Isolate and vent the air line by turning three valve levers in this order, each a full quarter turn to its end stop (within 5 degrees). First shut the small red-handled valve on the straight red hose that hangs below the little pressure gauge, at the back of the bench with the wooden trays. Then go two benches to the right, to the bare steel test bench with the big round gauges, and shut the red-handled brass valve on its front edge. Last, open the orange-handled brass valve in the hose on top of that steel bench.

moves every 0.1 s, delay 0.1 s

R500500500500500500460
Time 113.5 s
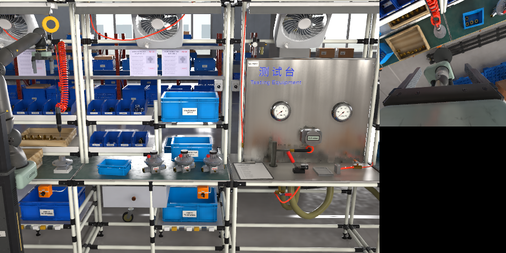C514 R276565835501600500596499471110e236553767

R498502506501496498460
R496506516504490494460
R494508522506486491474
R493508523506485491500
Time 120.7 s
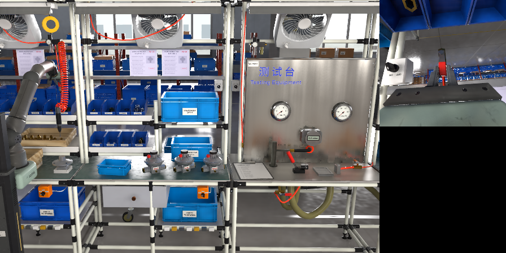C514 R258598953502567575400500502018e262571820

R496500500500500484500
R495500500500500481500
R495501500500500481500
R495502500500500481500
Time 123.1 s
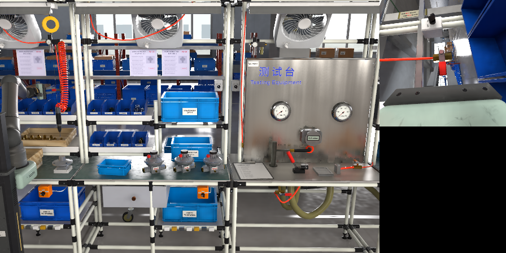C514 R248608954568499574501600501017e226578827

hold
hold
R500500500500500500500
hold
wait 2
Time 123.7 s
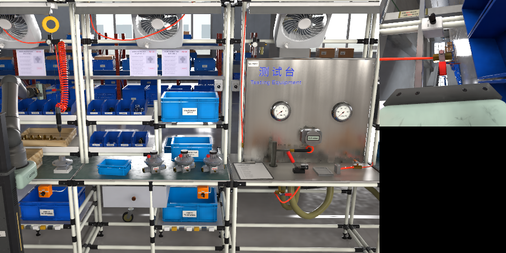C514 R248608954568499574501600500017e226578827

R501500500500500500526
hold
hold
hold
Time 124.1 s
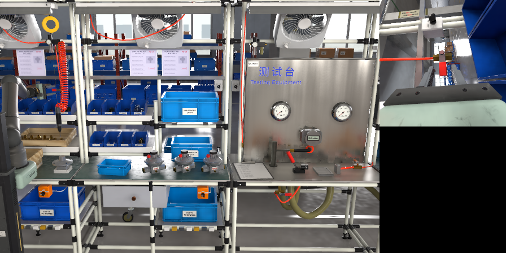C514 R248608954568500574500600500043e226578827

R497500496500501498500
R493500485
R487499472499500501500
R481497461495498507500
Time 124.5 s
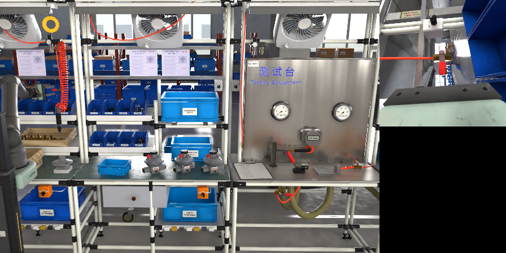C514 R247608951568498573502600500043e226577825

R478498455492497513500
R478499453491498515500
R480501452491499515500
R483503450491500515500
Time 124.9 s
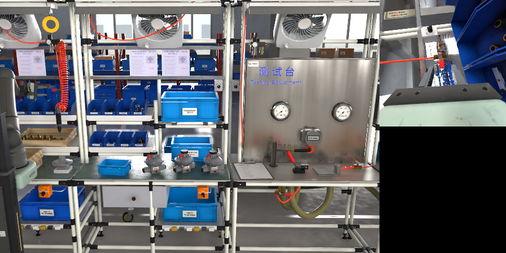C514 R237607930564519575484598489043e230562804

R485504448492501516500
R486506448492502517500
R489509448493504516500
R491510448493505516500
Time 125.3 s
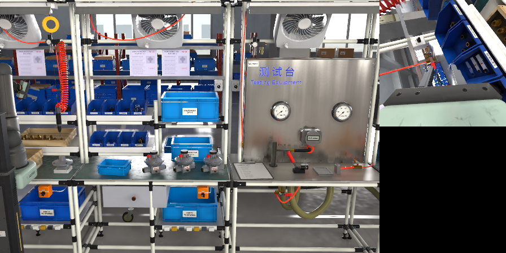C514 R231609910558539571464591480043e234556791

R492512447494504516500
R494514447494504516500
R494516448494505516500
R494518449495505516500
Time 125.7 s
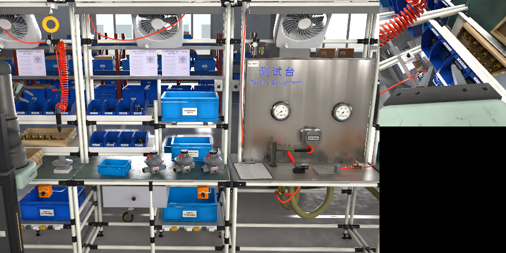C514 R228615884550560563440576475043e243552771

R495520450496504516500
R495521450496502516500
R493523452497500516500
R492525453498498515500
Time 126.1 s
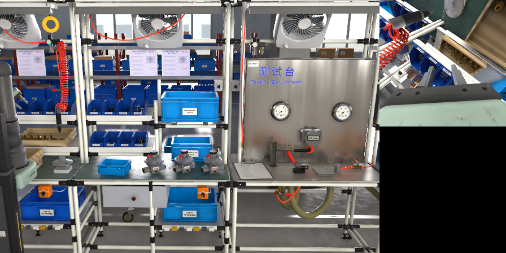C514 R226622865539572558425561475043e249552758

R492522461498497513500
R495512479
hold
hold
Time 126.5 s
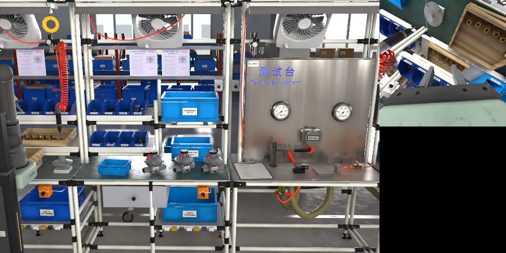C514 R223631849524578558416547471043e257555744

hold
hold
B500499497
B500496493
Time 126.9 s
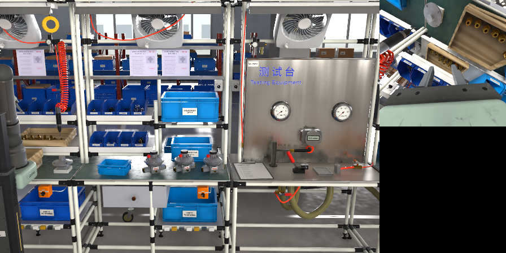C514 R223631849524578557416547471043e257555745

B500494490
B500492486
B500490482
B500488479
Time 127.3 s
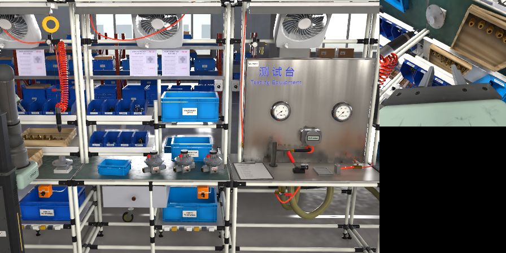C514 R228631849526578556416547474043e259555744

B501485475
B501482471
B501480468
B503477465
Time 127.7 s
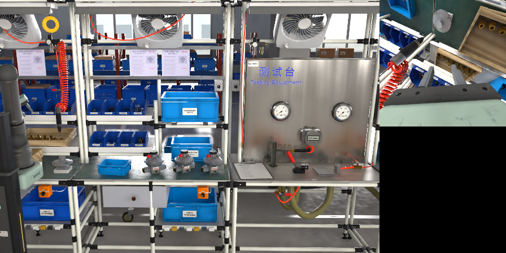C514 R242631851530579554414547480043e264555743

B504474462
B504471459
B505468456
B508465452
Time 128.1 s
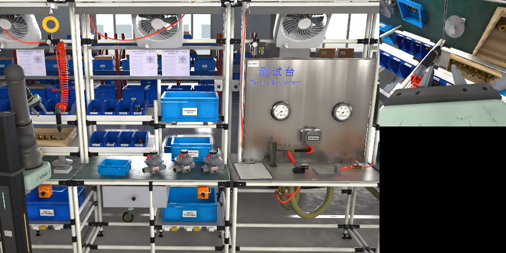C514 R264631851536579550412547490043e274555742

B510462449
B512459447
B515456445
B518454443
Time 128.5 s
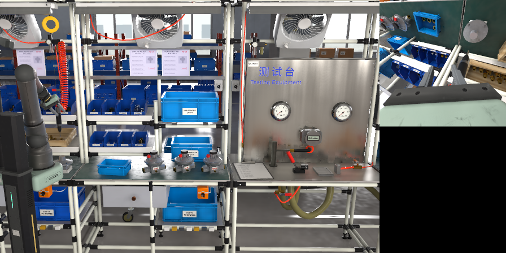C514 R296631850543578544412547504043e289555741

B522452440
B525449438
R501500500 B528447436
B533447435
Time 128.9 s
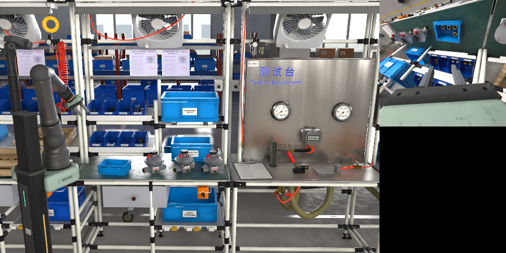C514 R337631846551579535414547520043e310555739

B538447433
B541446432
B545446431
B550448430
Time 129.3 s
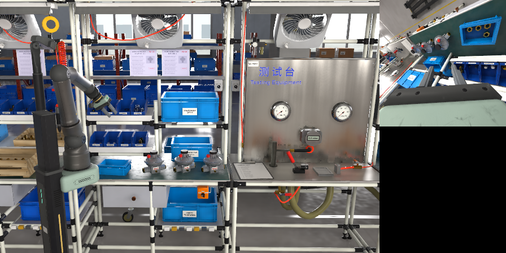C514 R384631837557579524420547537043e336555738

B553450429
B557452429
B560455429
B562458429
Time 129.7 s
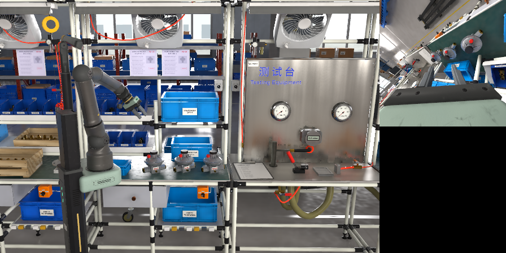C514 R433630823561579512430547554043e365555737

B564462428
B565465428
B566470429
B567475430
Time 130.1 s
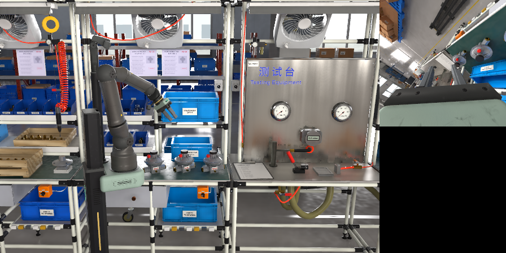C514 R481631806562579498443547568043e395555737

B566478431
B564482432
B563487434
B561491435
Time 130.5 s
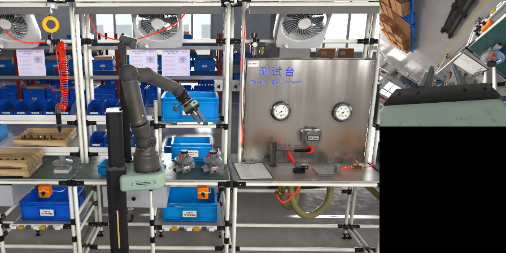C514 R521631787560579485459547578043e423555738

B558493436
B555496438
B552500441
B548502443
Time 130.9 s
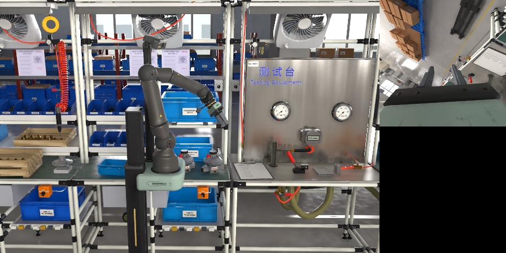C514 R553631768556579473475547585043e447555739

B544504445
B541506447
B538506450
B534507453
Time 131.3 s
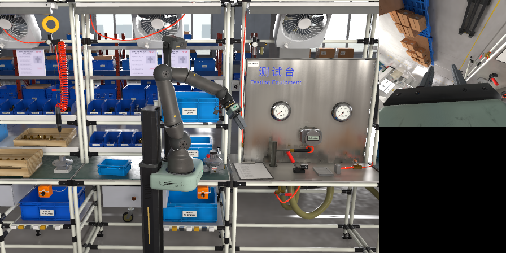C514 R575631752550579464490547588043e466555741

B530508456
B526508459
B523507462
B521507465
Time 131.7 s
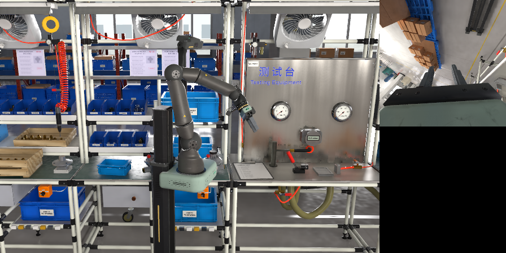C514 R589631738545579458502547588043e479555742

B518508469
B515507472
B513505475
B511505479
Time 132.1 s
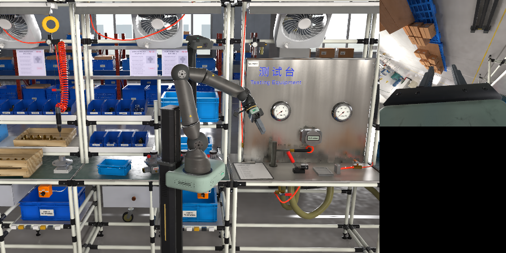C514 R596631728541579453511547588043e487555743

B508505483
B506503487
B505502490
B503502494
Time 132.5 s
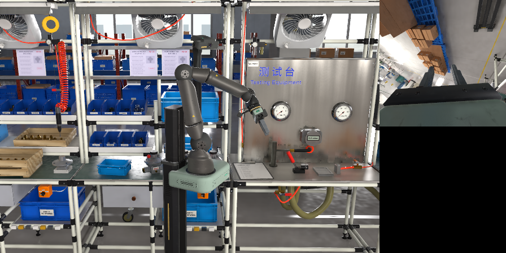C514 R599631723538578451515547587043e491555744

hold
hold
hold
hold
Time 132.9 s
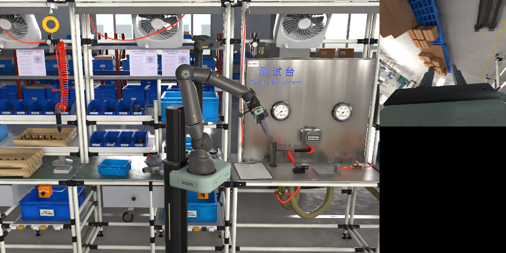C514 R599631722537578451516547587043e492555744

hold
R514510513507498502500
R528520527514496503500
R534525533517496504500
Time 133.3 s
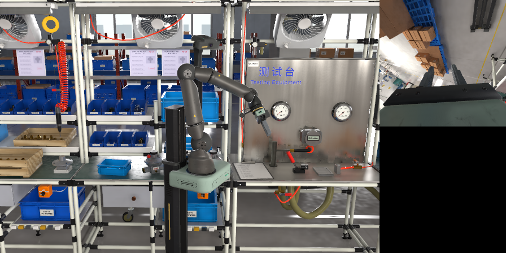C514 R603633726537582457514541590043e495554744

R531524533518496504500
R530525532518496504500
R530527532517496504500
R529528533517495504500
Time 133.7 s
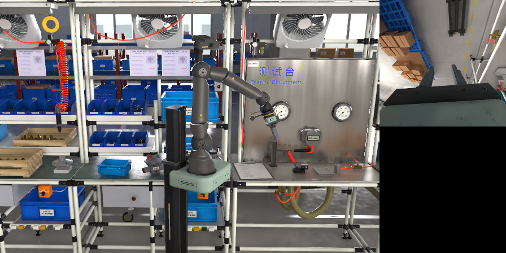C514 R617645740533593482507517598043e514552743

R529529533518495504500
R528530532518495503500
R527532531518496503500
R525533531518496504500
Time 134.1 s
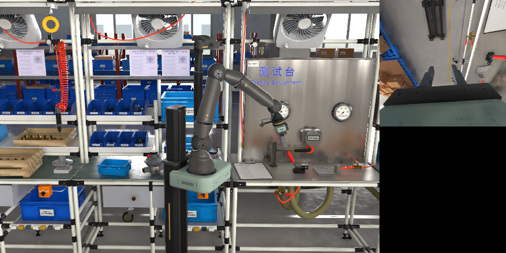C514 R630658754527596509500491600043e534554744

R524535531517496504500
R522536530517495503500
R521537529518495503500
R520538527518496503500
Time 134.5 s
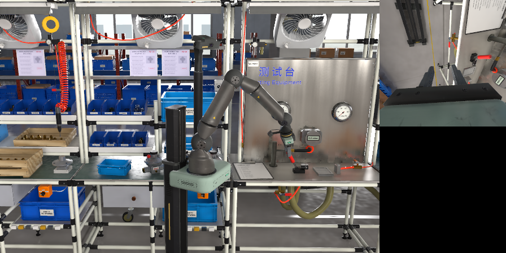C514 R640673767520592535494466594043e555561741

R518540526518496504500
R516541525518496504500
R515542523518496503500
R513543521518496503500
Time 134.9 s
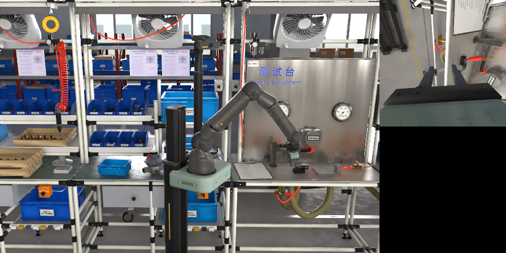C514 R648691779512580558492442581043e577576731

R511544518517496504500
R508545516517496504500
R506546515518497504500
R505546512518497503500e526569482
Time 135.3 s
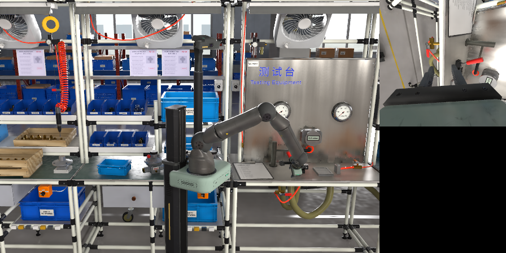C514 R652713788502560580492421560043e598608717

R503547510517496503500
R500547507517496504500
R499547504517497504500
R498547502517497504500
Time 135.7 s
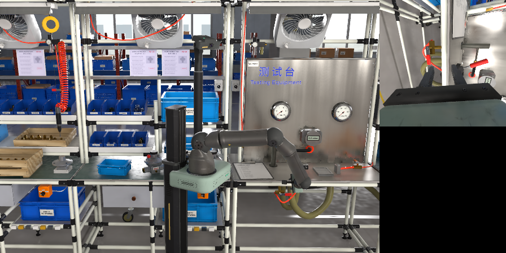C514 R653731791495541591494409540043e604632714

R496544501517497504500
R496535499514498503500
R496525498509498502500
R498514499505499501500
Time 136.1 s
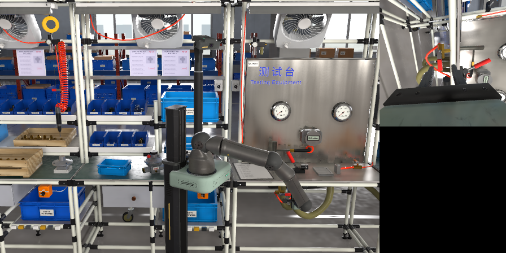C514 R651749791489519598497402519043e604664715

R499507499502500501500
hold
R500501500500500500500
hold
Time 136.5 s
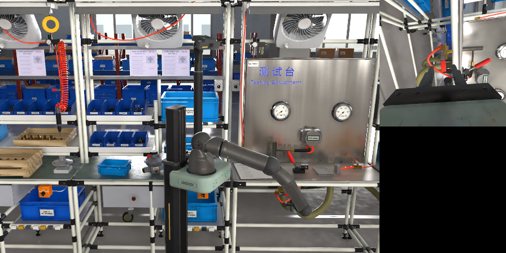C514 R651751790488516598498401516043e603672716

hold
R507502513
R513503525
R512504532
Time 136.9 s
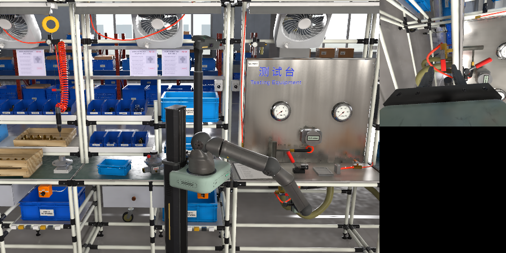C514 R653752794488516598498401515043e603673718

R509504531
R505505528
R502504524
R501502517
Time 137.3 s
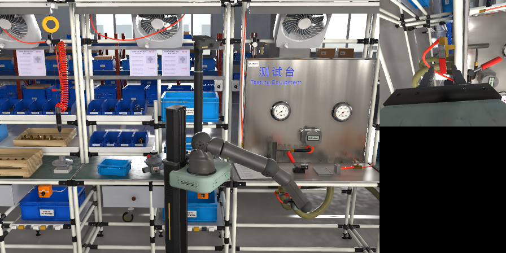C514 R656754807488516598498401516043e604679729

R500501511
hold
hold
hold
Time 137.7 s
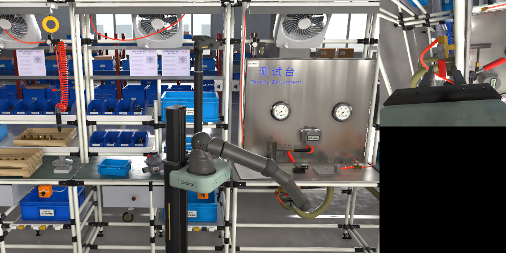C514 R656754811488516598498401515043e604680733

R500500500500500500460
R500500500500500500460
R500500500500500500474
hold
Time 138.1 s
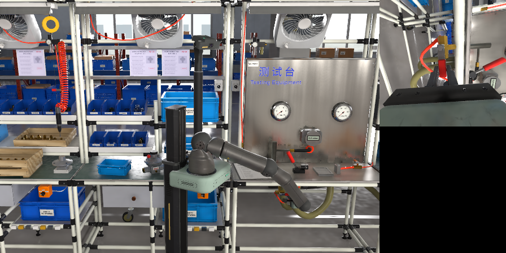C514 R656754811488516598498401515018e604680732

R500499500500500496500
R499495500500500488500
R499493500500500482500
R499492500499500480500
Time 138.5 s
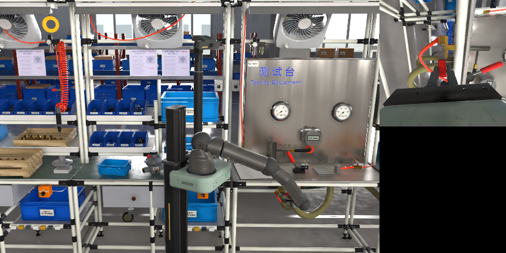C514 R656753811490517598487402515018e604678731

R498493500499500481500
R498493500499500481500
R497493500499500480500e500485485
R497493500499500480500e500487486
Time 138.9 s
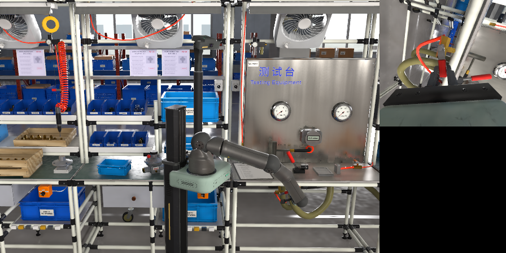C514 R655749811495519598459410516018e605672724

R496494500499501481500e499490485
R496494500499501481500e498492484
R495495500499501480500e496495482
R495495500499501480500e495498481
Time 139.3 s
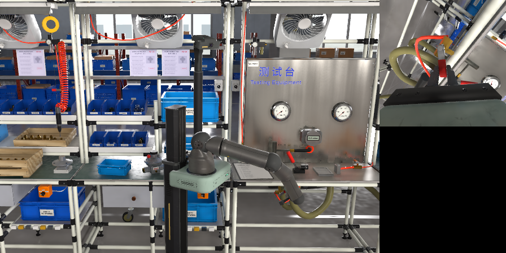C514 R653746811501520598435425516018e605667718

R495496500498501481500e494500481
R495496500498501481500
R494497500499501480500
R494497500499501480500
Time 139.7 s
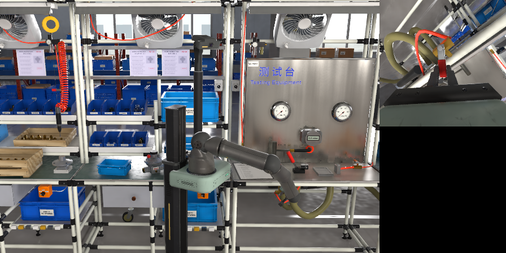C514 R650743811507520598417447517018e602667710

R494498500499501480500
R494498500499501481500
R494499500499501481500
R494500500499501480500
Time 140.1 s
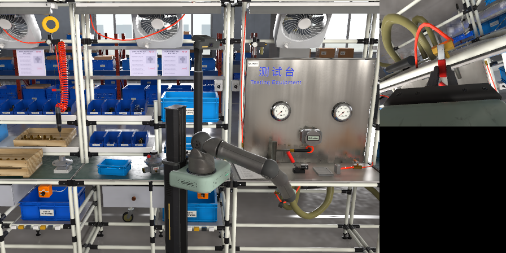C514 R647742811512518598405474517018e598670702

R494500500500501481500
R496501500500501484500
R497501500500502488500
R499502500500502491500
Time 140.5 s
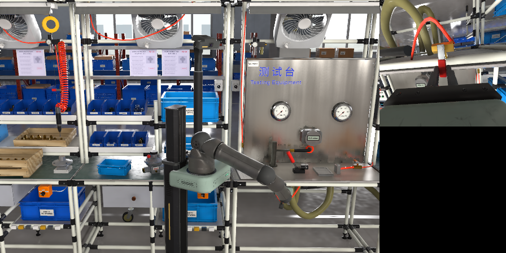C514 R644741811516515598401498517018e593676696

R500502500500502494500
hold
hold
R500500500500500500500
hold
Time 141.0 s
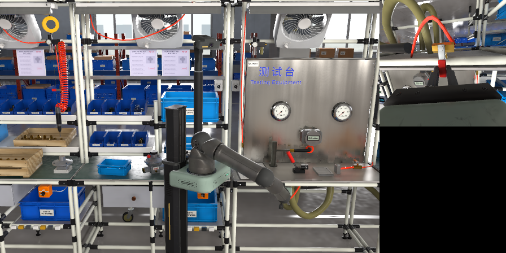C514 R644741811518514597402503517018e591679695

hold
hold
R500500500500500500500
hold
